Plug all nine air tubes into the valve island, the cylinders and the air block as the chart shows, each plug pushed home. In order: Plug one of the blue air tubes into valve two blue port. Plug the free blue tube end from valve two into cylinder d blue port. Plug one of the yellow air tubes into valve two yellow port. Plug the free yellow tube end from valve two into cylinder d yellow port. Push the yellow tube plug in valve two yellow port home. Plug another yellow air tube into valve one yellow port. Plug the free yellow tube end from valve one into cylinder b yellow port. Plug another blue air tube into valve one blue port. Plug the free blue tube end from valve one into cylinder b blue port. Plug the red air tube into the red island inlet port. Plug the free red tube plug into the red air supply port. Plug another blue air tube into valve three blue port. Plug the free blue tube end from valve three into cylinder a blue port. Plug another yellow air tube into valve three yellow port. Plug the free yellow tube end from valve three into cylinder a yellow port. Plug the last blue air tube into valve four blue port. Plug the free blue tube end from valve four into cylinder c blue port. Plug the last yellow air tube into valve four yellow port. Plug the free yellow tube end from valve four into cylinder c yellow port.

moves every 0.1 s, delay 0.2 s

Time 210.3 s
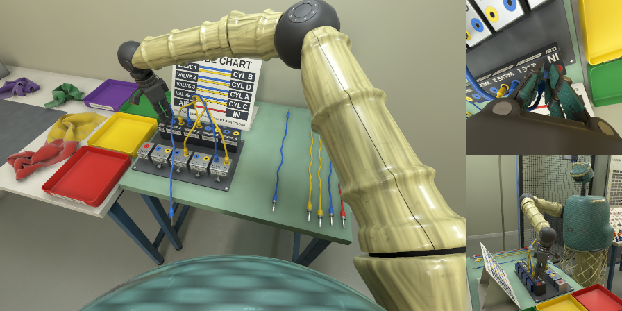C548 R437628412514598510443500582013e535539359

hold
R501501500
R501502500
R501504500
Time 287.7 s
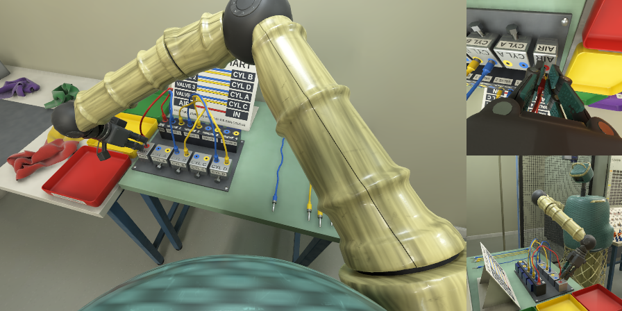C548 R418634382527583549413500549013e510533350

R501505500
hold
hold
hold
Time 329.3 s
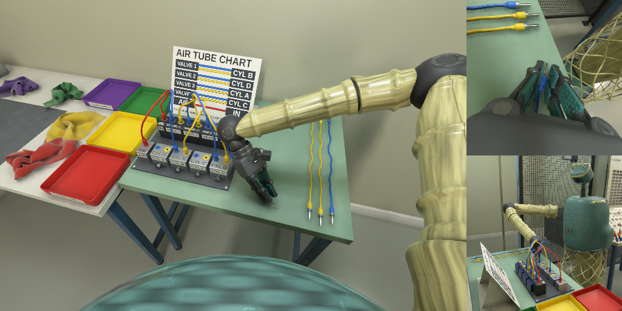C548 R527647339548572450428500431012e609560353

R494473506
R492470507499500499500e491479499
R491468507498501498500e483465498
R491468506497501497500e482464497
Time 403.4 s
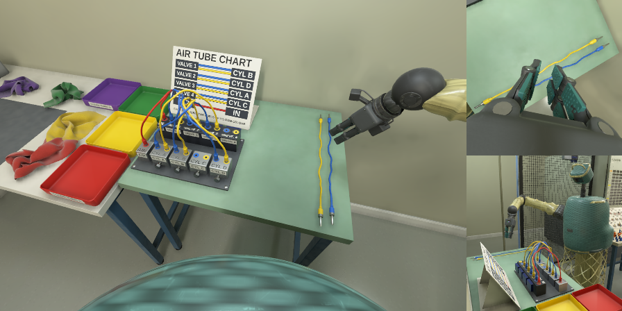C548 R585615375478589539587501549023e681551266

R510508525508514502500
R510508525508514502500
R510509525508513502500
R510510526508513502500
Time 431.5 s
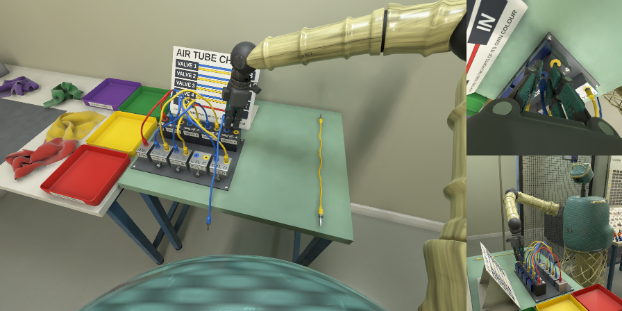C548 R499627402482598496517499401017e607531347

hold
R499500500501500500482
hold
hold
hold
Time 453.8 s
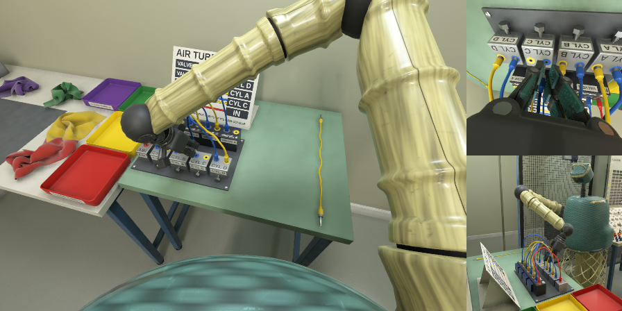C548 R465627369527585546413500550013e557524356

R499501500
R499502501501499499500
R499503501
R499502500
R499502500
hold
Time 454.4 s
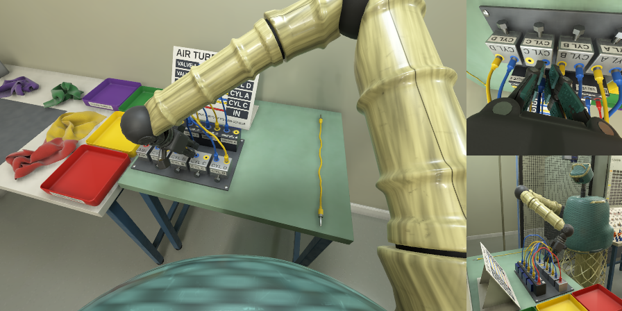C548 R465628369527584547413500549013e556524356

hold
R500500500
R500501501
R500502501
R500503500
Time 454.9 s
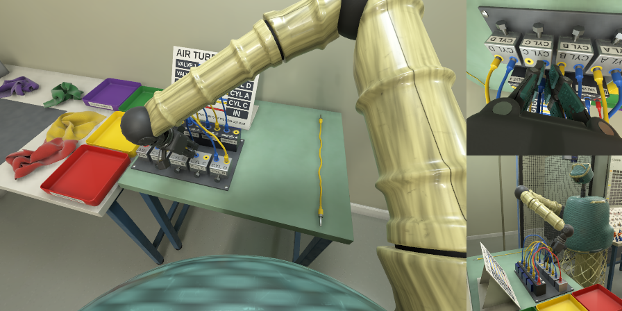C548 R465628369527584547413500549013e555524356

R500503499
R500504500
R500504501
R500504500
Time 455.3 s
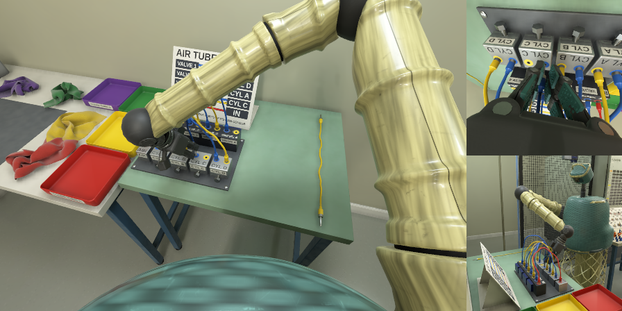C548 R465630369527584547413500549013e555525356

R500505500
R500505500
R500505501
R500505500e500506502
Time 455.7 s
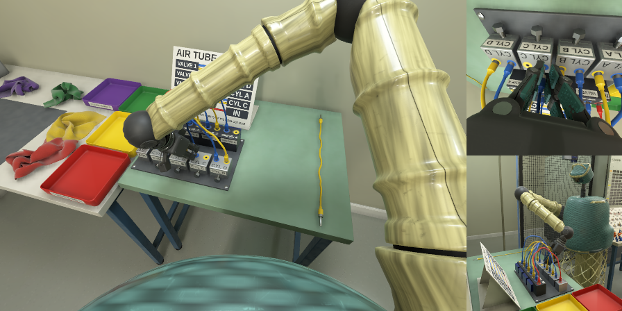C548 R465632370527584547413500549012e554526356

R500505500
hold
hold
hold
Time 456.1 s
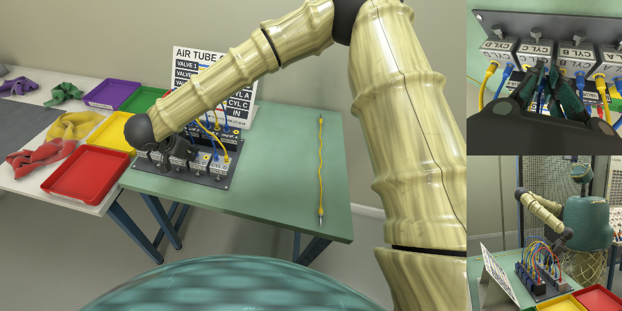C548 R465633370527584548413500549012e554527357

R499501500497500502514
R499500500495500503505
R500499500492500505500
R501498500489500506500
R501498500488500507500
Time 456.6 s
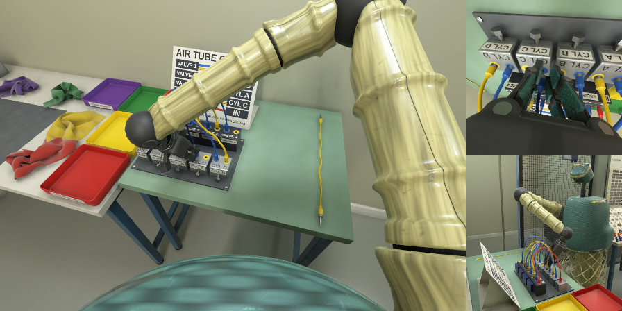C548 R465633369525586545413500549024e556528357

R501498500488500507500
R501497500488500507500
R501498500489500507500
R501498501491500506500
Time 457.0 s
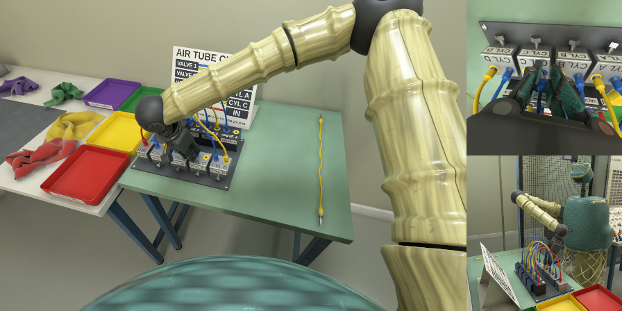C548 R465632369517594530413500549018e567533359

R501498501493500504500
hold
hold
hold
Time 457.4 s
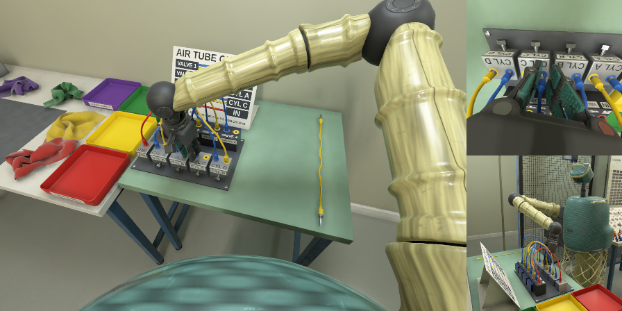C548 R466632370509598516413500549018e575538359

R500500500500501501482
hold
R500500500500500500500
hold
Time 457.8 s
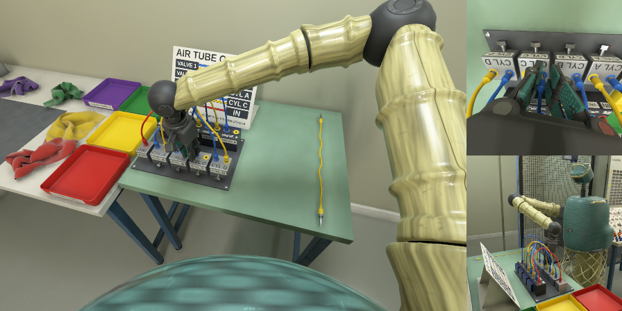C548 R466632370508598516413500550013e575538359

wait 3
R500501500
R500503500
R500505500
R500506500499500500500
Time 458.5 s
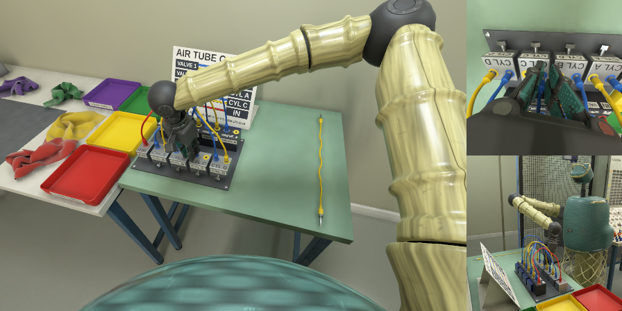C548 R466632370509598516413500550012e575538359

R500507500
R501508500
R501510500
R501511500
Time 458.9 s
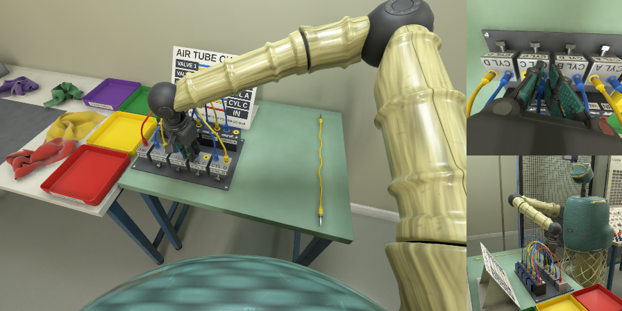C548 R465633370509598516413500550012e575539360

R501512500
R501511500
R501511500
R501510500
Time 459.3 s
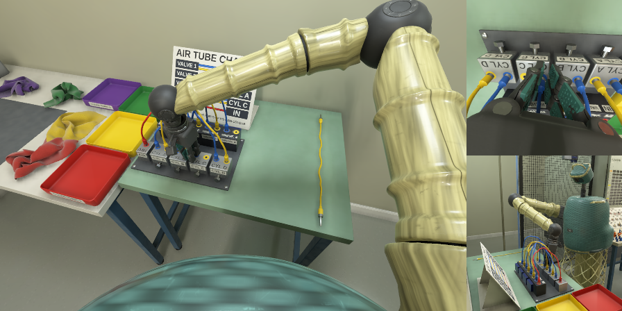C548 R466634370509598517413500550012e574540360

R500510500e502511503
R500510501
hold
hold
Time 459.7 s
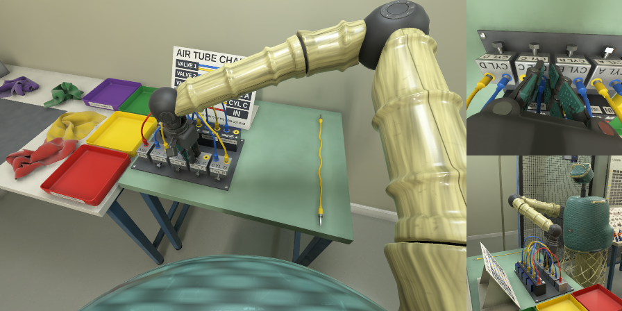C548 R465636370509598517413500550012e574541361

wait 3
R501507500
R501503500
R500500499
R500497499498500501500
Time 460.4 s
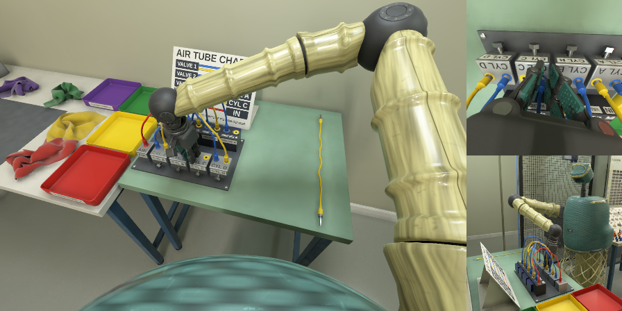C548 R466636370509598517413500550012e574541360

hold
R500497499
hold
hold
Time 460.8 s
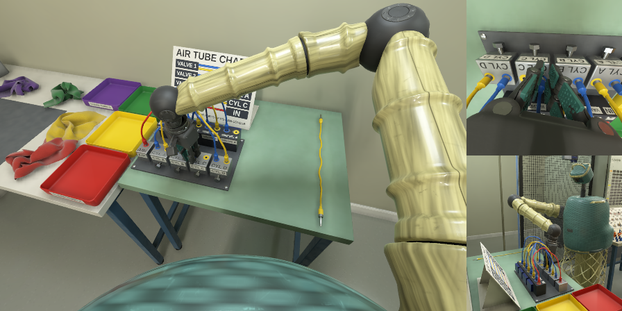C548 R466636369508599515413500550012e575542360

hold
R500496499
R500495499
hold
R500495500
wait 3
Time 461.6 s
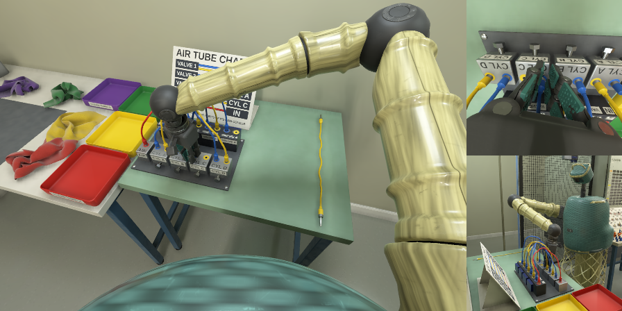C548 R466635369508599515413500550012e575541360

R500497500501500500515
R501498500501500500511
hold
hold
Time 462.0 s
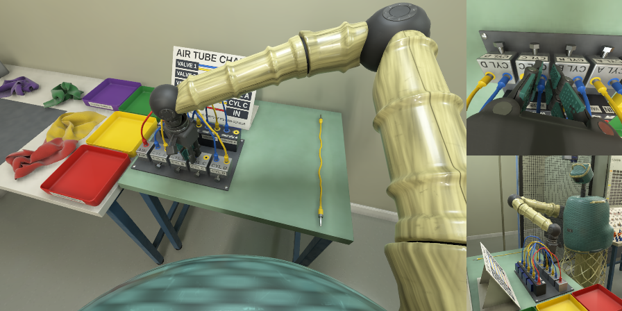C548 R466634370508599515413500550025e575541360

R500501500
hold
hold
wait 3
R500500500499500500476
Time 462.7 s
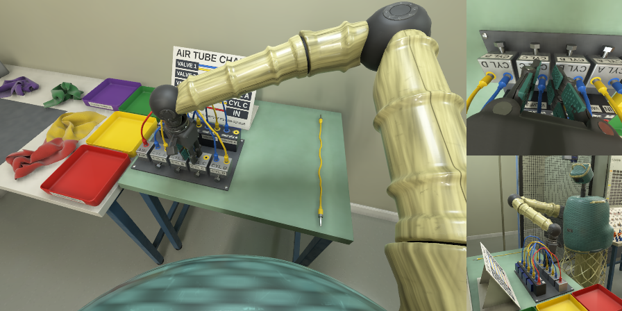C548 R466635370508598515413500550023e575541360

hold
hold
hold
hold
hold
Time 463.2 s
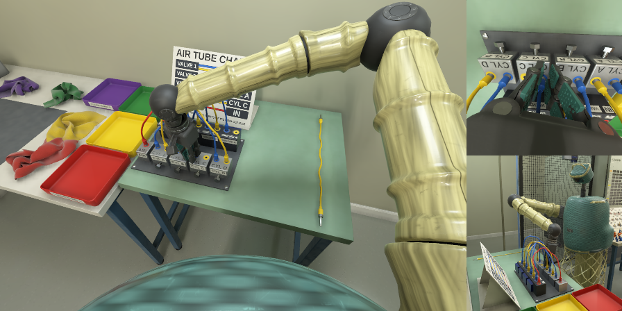C548 R466635370509598515413500550012e575541360

R500501500
hold
R500502500
R500504500
R500506501
R501508501
R501508501
R501507501
R501508501
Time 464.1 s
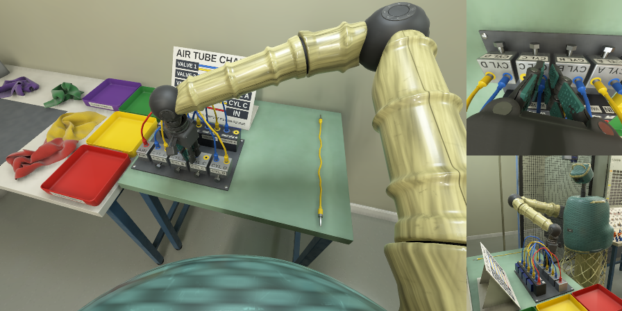C548 R466635370509598516413500550012e575541360

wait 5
R502505501
R502502501
R502499501
R501496500499501500500
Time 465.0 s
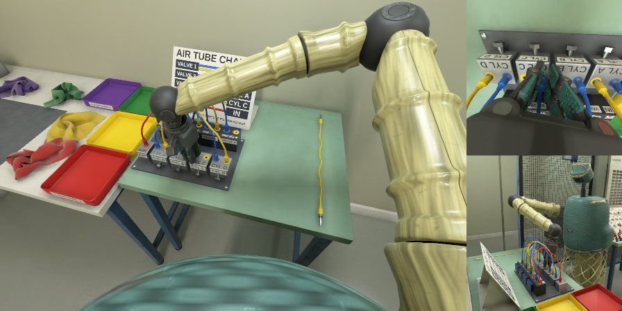C548 R466635370509598516413500550012e575541360

R501496500
hold
hold
hold
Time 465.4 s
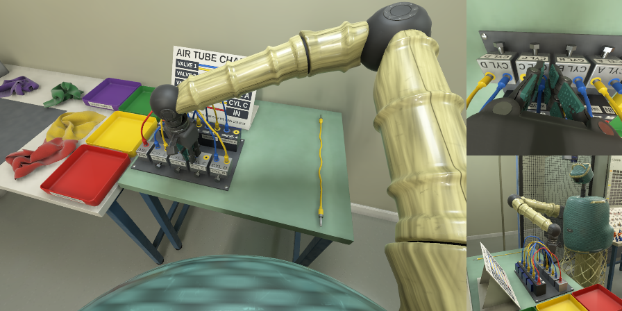C548 R466635369508599515413500550012e576541360

hold
R501497500500500499514
R500498500500500499511
R500499500
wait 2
